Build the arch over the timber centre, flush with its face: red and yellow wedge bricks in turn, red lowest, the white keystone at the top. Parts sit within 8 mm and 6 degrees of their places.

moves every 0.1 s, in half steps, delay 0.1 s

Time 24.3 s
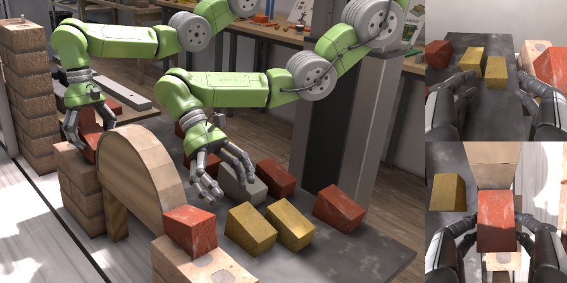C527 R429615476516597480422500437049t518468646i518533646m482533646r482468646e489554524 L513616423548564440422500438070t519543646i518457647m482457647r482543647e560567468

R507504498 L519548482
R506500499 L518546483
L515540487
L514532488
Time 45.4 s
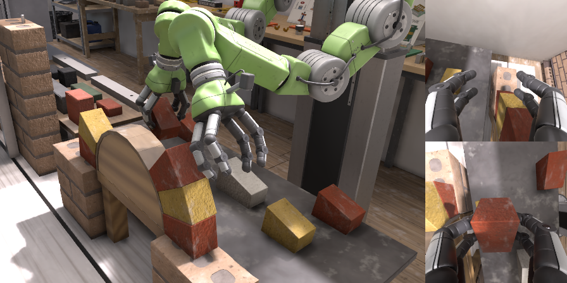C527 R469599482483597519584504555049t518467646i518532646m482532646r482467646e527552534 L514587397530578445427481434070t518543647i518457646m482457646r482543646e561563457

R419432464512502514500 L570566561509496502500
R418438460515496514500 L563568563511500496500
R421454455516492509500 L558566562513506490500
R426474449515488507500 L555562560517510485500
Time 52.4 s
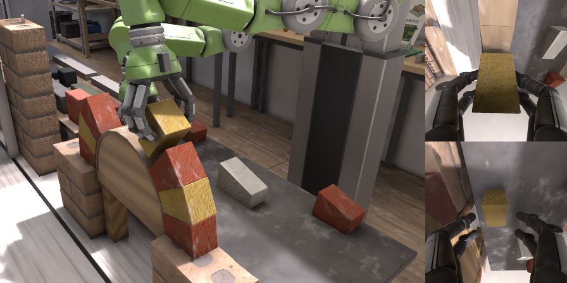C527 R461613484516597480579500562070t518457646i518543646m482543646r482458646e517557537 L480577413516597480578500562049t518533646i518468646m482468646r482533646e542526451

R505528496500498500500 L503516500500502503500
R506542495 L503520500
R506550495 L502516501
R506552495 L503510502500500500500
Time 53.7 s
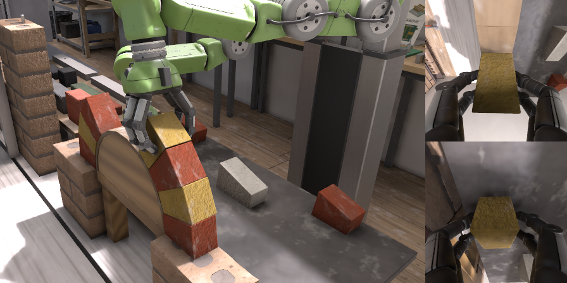C527 R462631482516597480578500562070t518457646i518543646m482543646r482458646e517562536 L480583413515597480579501562049t518533646i518468646m482468646r482533646e543530452

Rt500512500i500488500m500488500r500512500 Li500499500m500499500r500501500
Rt500504500i500494500m500494500r500506500 Lt500501500i500499500m500499500r500501500
Rt500514497i500478495m500478495r500522495 Lt500501500i500499500m500499500r500501500
Rt500527491i500461485m500461485r500540485 Lt500502500i500498500m500498500r500502500
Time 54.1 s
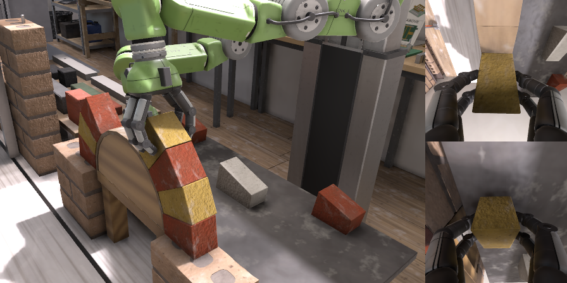C527 R462631482516597480578500562053t518465647i518534647m482534647r482466647e517562536 L480583413515597480579501562054t518536646i518465646m482465646r482536646e543530451

Rt500534487i500453478m500453478r500548478 Lt500508500i500491500m500491500r500508500
Rr500547478 Li500491500
Ri500455479m500455479 Lt500505500i500494500m500494500r500505500
hold
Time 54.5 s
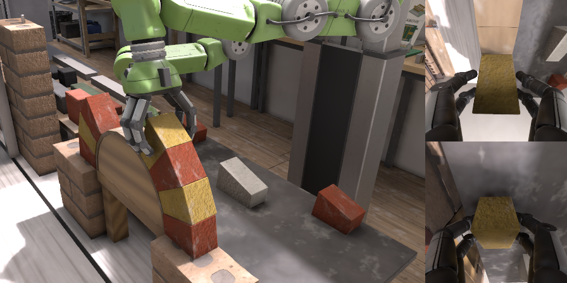C527 R462631482516597480578500562049t518467646i518532646m482532646r482467646e517562536 L480583413515597481579500562069t518543646i518458646m482458646r482542646e543530452

R504490498503500502500 L509490494
R508474493508500506500 L517476485
R513452487513500510500 L527462471498500499500
R516430482518500516500 L540448458497500498500
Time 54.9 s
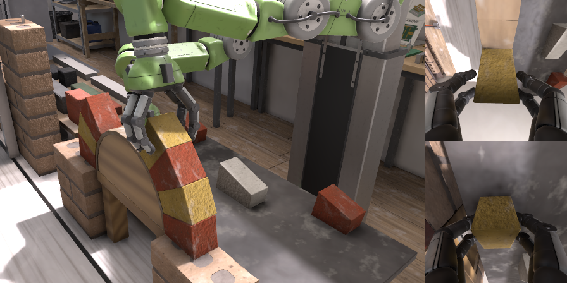C527 R463628481513598484578500562049t518467646i518532646m482533646r482467646e518562536 L481580410515597480579501562070t518543646i518457646m482457646r482543646e544529451

R521416479524502518500 L552446452494498498500
R523406477527506521500 L562452452494498498500
R519404475529514522500 L571476466491500496500
R512406474531520521500 L578506487489502494500
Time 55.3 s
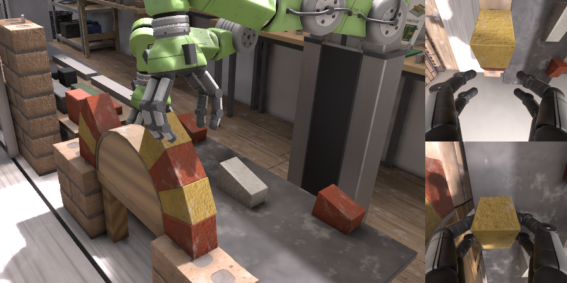C527 R467611478499600501580500560049t518467646i518532646m482533646r482467646e521557533 L492569400516596477578502562070t518543646i518457646m482457646r482543646e549526448

R503406472530524520500 L582534507488504493500e561562529
R493406470529522522500 L584554519486506492500
R483406467527518521500 L585564527486506489500
R475406463528510519500 L587566531488506489500
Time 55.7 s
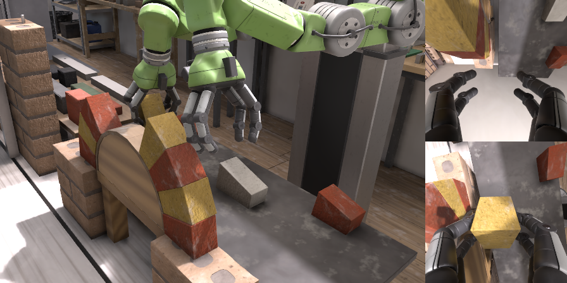C527 R466592472485596524589502546049t518467646i518532646m482533646r482467646e519546522 L510578401519592467581505559070t518543646i518457646m482457646r482543646e563538454

R469414459527498518500 L587564534488506489500
R463428456523488515500 L588560537488504489500
R456454456520480510500 L587556541490502490500
R444480455516476505500 L586552546492500491500
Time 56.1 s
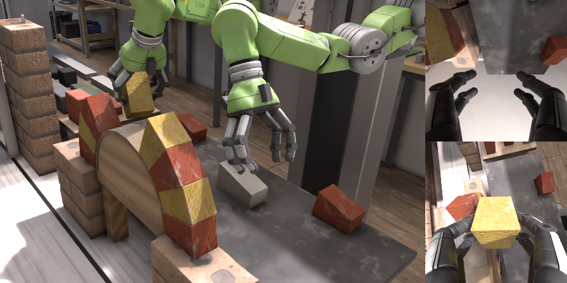C527 R458577464473587541587503549049t518467646i518532646m482533646r482468646e514530507 L528590408523588458583504555070t518543646i518457646m482457646r482543646e581549464

R442498461512478504500 L587548551492498491500
R452502471508482503500 L586544556492496491500e581514532
R471502483503488502500 L586542558492494491500e578508527
R488498493 L585540563493492492500e574500519
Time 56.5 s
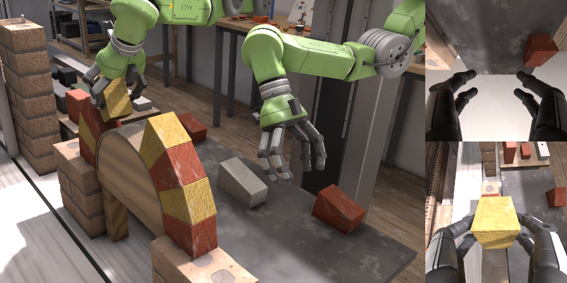C527 R447577456466583545579499561049t518467646i518532646m482533646r482467646e508527495 L547601419529583453583503556070t518543646i518457646m482457646r482543646e600553472

R497496500497498500500 L580536563494490491500e564494511
L574536561493490490500e552498502
L560532553494490491500e539502495
R502496501e498498499 L544526538496492492500e525508494
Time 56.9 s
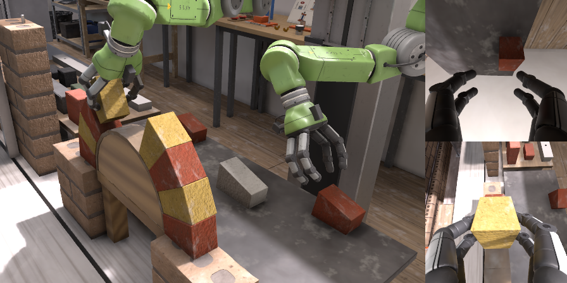C527 R446577456466583544578499562049t518467646i518532646m482533646r482467646e507527495 L564608431537579450580501561070t518543646i518457646m482457646r482543646e615553475

Re500496500 L526518525
L510508513500498497500
hold
hold
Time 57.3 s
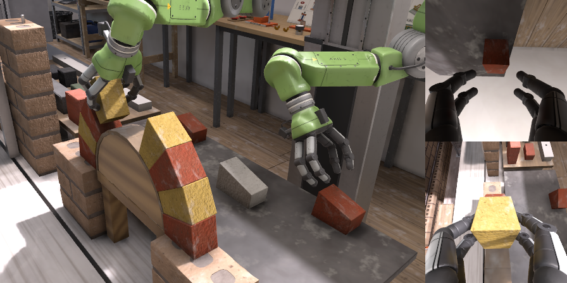C527 R446577456465583544578499562049t518467646i518532646m482533646r482467646e507527495 L568611436540577450578500563070t518543646i518457646m482457646r482543646e620554474

hold
hold
hold
L500500503
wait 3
R502506501 L503510500
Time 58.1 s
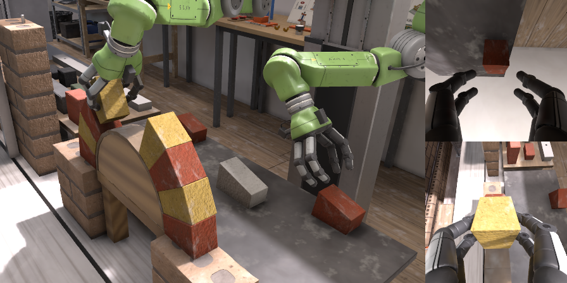C527 R446577456465583544578500562049t518467646i518532646m482533646r482467646e507527495 L568611436540577450578500563070t518543646i518457646m482457646r482543646e619554474

R499516502 L506524495
R500518503 L509534492
R502516501 L510540490497500500500
R503512502 L513546490
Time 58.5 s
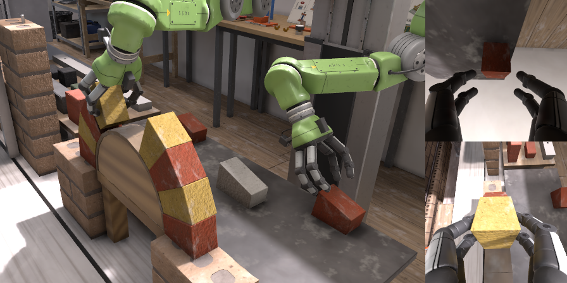C527 R445580456465583544578499562049t518467646i518532646m482533646r482467646e506529495 L569617434541577450578500563070t518543646i518457646m482457646r482543646e619556474

R502506501 L513548490
L511544488
L510538490
L509530494
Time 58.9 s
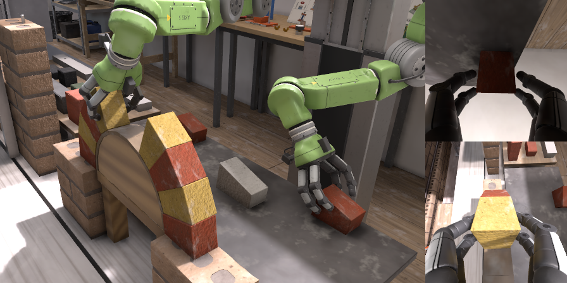C527 R445583455465583544578500562049t518467646i518532646m482533646r482468646e506530495 L572627431541576450578500563070t518543646i518457646m482457646r482543646e620559475

L505520496
L506510499
L502502501
hold
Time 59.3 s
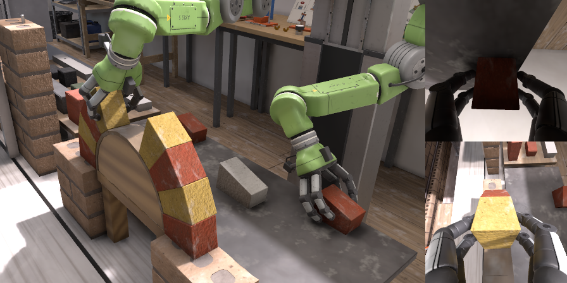C527 R445583455465583544578500562049t518467646i518532646m482533646r482468646e506530495 L573631430540576450578500563070t518543646i518457646m482457646r482543646e620561476

hold
R500498503t501525492i500464486m500464486r500536486 Lt500497500i500503500m500503500r500497500
Rt500509498i500487497m500487497r500513497 Lt500491500i500509500m500509500r500491500
Rt500499500i500500501m500500501r500500501 Lt500488500i500512500m500512500r500488500
Rt500499500i500501500m500501500r500499500 Lt500496500i500503500m500503500r500497500
Rt500498500i500501500m500501500r500499500 Lt500492499i500513498m500513498r500487498
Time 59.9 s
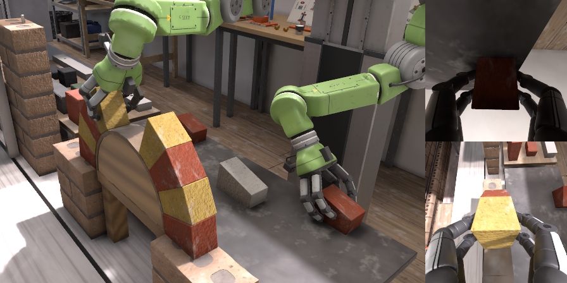C527 R445583455465583544578500562052t518466646i518534646m482534646r482466646e506530495 L572631430540576450578501563056t518535646i518464646m482464646r482536646e620561476

R502500504t500498500i500501500m500501500r500498500 Lt500479494i500531490m500532490r500470490
Rt500495500i500505500m500505500r500494500 Lt500467488i500547479m500548479r500454479
Rt500492500i500508500m500508500r500491500 Lt500466487i500548478m500548478r500453478
Rt500494501i500507500r500493500
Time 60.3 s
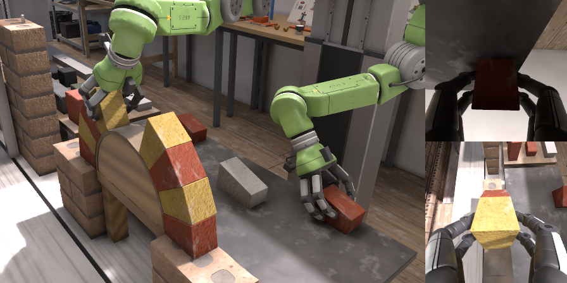C527 R445583455465583544578500562060t518462646i518537647m482537647r482462647e506530495 L572631430540576450578500563049t518532646i518467646m482467646r482532646e620561476

Rm500504500r500497500
R499496504 L499496504
R493484512498498499500 L491488516502500501500
R485470523495498496500 L477474530503500502500
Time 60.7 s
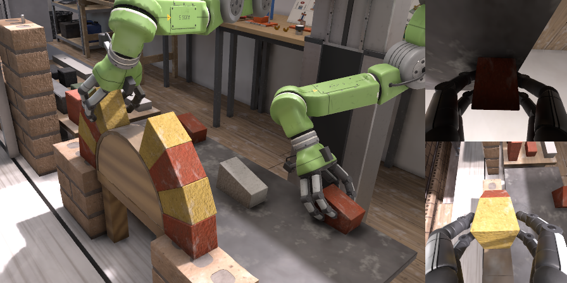C527 R445582456465583544578500562070t518457647i518543647m482543647r482457647e506530495 L572631431540577450578500563049t518532646i518467646m482467646r482532646e620561476

R472454539492500494500 L460458542508504503500
R463442552488504493500 L442446549512510501500
R459440560484504491500 L423440542516524495500e453494489
R460448565481506485500 L411440530523536490500e439502494
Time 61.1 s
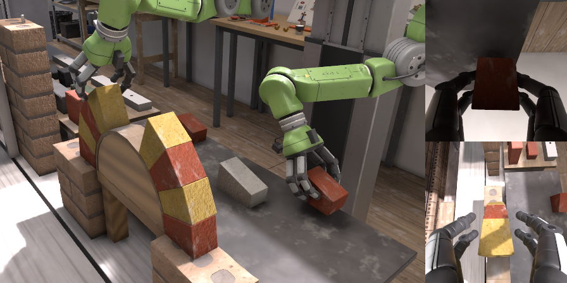C527 R439572464469587538579501562070t518457647i518543647m482543647r482457647e504528501 L563623439536580453581497558049t518532646i518467646m482467646r482532646e617558473

R470472565478508483500 L403442519525546487500e430500497
R484500563473508482500 L400444512525552484500
R501530561471508478500 L401446508523558483500
R514548561470508477500 L402448506523560483500e418486498
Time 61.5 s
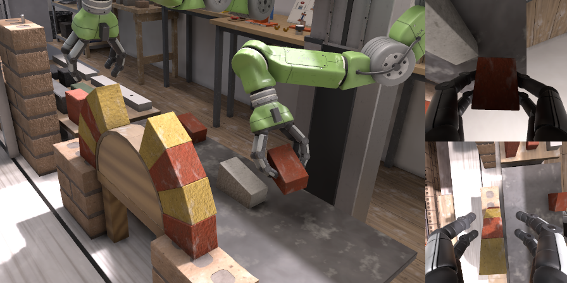C527 R434569477482596522582502558070t518457647i518543647m482543647r482457647e501526513 L542612443530585457595479524049t518532646i518467646m482467646r482532646e603558472

R521556561471506475500 L402448503523562483500e418478498
R523558563471506475500 L403448502523564483500e418474495
R526558565471504475500 L404446500523568480500e418468495
R528556569473504477500 L406444501521570479500e418466495
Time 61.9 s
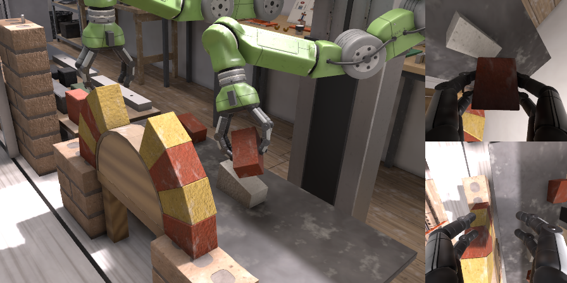C527 R439581489500600500584500554070t518457647i518543647m482543647r482457647e502536526 L520602444523589460590466474049t518532646i518467646m482467646r482532646e585554472

R534554571471504478500 L409440501520572477500e418458495
R538556572471502478500 L412438500520574477500
R540552573471500478500 L417432500519578475500
R544550574474498478500 L423430499520582470500
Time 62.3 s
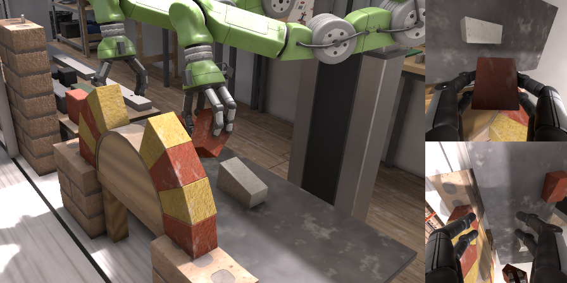C527 R446593504516596478585498553070t518457647i518543647m482543647r482457647e508545539 L500590443518591463556459427049t518532646i518467646m482467646r482532646e567546471

R547544576474496478500 L426428494521586466500
R552540577473496479500 L431430485522588464500
R556534578473496482500 L436438469524590463500
R561532579475494483500 L440450454524590463500
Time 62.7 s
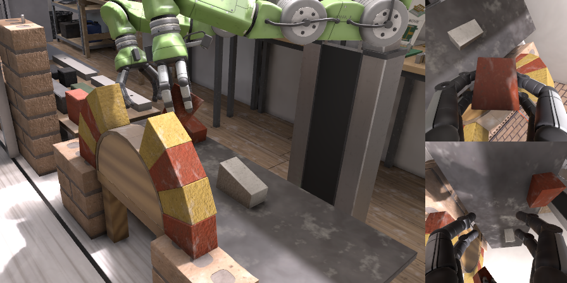C527 R457603520531586459583496555070t518457647i518543647m482543647r482457647e514549548 L484576441521592466489468406049t518532646i518467646m482467646r482532646e549535469

R563528579475492483500 L446466442521586463500
R565524577477492485500 L455480433520576467500
R563520573480492487500 L466490442517560475500
R557518566481492488500 L480496457511542483500
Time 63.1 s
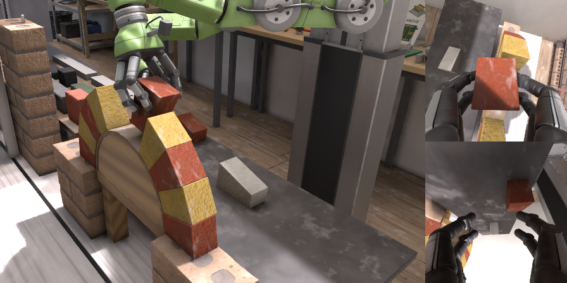C527 R470608536541573446581499559070t518457647i518543647m482543647r482457647e518546553 L473570429527591468432494427049t518532646i518467646m482467646r482532646e533528462

R549514555484494491500e490486520 L491498478503522492500
R536508538489496494500
R520504520 L504496501
L504494501500500503500
